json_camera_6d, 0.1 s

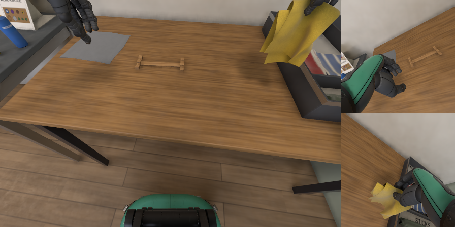R 323 -250 320, 0 55 84, 21 -82 54, 0, tips 15 39 123, 23 52 126, 4 51 125, -13 47 121, -27 49 109. L -186 -188 310, 17 47 86, 1 88 -48, 30, tips 15 -24 125, 21 -69 125, 4 -69 126, -13 -69 122, -27 -71 109. Base. Head 0 43. Camera 387, 0 -55 -83
{"right": {"position": [0.323, -0.250, 0.320], "rotation": [-0.978, -0.178, 0.113, 0.211, -0.816, 0.538], "gripper": 0.000, "thumb": [0.015, 0.039, 0.123], "index": [0.023, 0.052, 0.126], "middle": [0.004, 0.051, 0.125], "ring": [-0.013, 0.047, 0.121], "little": [-0.027, 0.049, 0.109]}, "left": {"position": [-0.186, -0.188, 0.310], "rotation": [0.986, -0.094, -0.141, 0.014, 0.875, -0.484], "gripper": 0.030, "thumb": [0.015, -0.024, 0.125], "index": [0.021, -0.069, 0.125], "middle": [0.004, -0.069, 0.126], "ring": [-0.013, -0.069, 0.122], "little": [-0.027, -0.071, 0.109]}, "base": [0.000, 0.000, 0.000], "head": [-0.001, 0.749]}

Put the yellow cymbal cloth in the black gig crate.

{"right": {"position": [0.324, -0.250, 0.321], "rotation": [-0.978, -0.179, 0.112, 0.211, -0.816, 0.539], "gripper": 0.000, "thumb": [0.018, 0.058, 0.116], "index": [0.020, 0.040, 0.120], "middle": [0.004, 0.045, 0.122], "ring": [-0.013, 0.048, 0.121], "little": [-0.027, 0.050, 0.109]}, "left": {"position": [-0.185, -0.188, 0.310], "rotation": [0.986, -0.093, -0.140, 0.014, 0.875, -0.484], "gripper": 0.030, "thumb": [0.015, -0.024, 0.125], "index": [0.021, -0.070, 0.126], "middle": [0.004, -0.069, 0.126], "ring": [-0.013, -0.069, 0.122], "little": [-0.027, -0.072, 0.109]}, "base": [-0.003, -0.057, 0.022], "head": [-0.001, 0.749]}
